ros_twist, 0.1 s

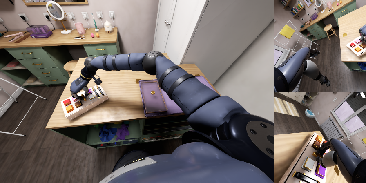R 552 153 64, 8 13 -99, -28 95 11, 8, tips 16 37 124, 24 59 125, 6 59 124, -10 43 56, -22 42 51. L 381 421 309, 0 0 -100, -97 -26 0, 96, tips 15 12 123, 21 -106 124, 4 -106 125, -13 -107 122, -28 -104 102. Camera 121 -29 532, 58 -23 -78, -37 -93 0

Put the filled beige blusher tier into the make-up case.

right_twist: {linear: {x: 0.000, y: -0.007, z: 0.001}, angular: {x: 0.06, y: -0.04, z: -0.01}}
right_gripper: {position: 0.000}
right_thumb: {thumb_x: 0.000, thumb_y: 0.000, thumb_z: 0.000}
right_index: {index_x: 0.000, index_y: 0.000, index_z: 0.000}
right_middle: {middle_x: 0.000, middle_y: 0.000, middle_z: 0.000}
right_ring: {ring_x: 0.000, ring_y: 0.000, ring_z: 0.000}
right_little: {little_x: 0.000, little_y: 0.000, little_z: 0.000}
left_twist: {linear: {x: 0.000, y: 0.000, z: 0.000}, angular: {x: 0.00, y: 0.00, z: 0.00}}
left_gripper: {position: 0.096}
left_thumb: {thumb_x: 0.000, thumb_y: 0.000, thumb_z: 0.000}
left_index: {index_x: 0.000, index_y: 0.000, index_z: 0.000}
left_middle: {middle_x: 0.000, middle_y: 0.000, middle_z: 0.000}
left_ring: {ring_x: 0.000, ring_y: 0.000, ring_z: 0.000}
left_little: {little_x: 0.000, little_y: 0.000, little_z: 0.000}
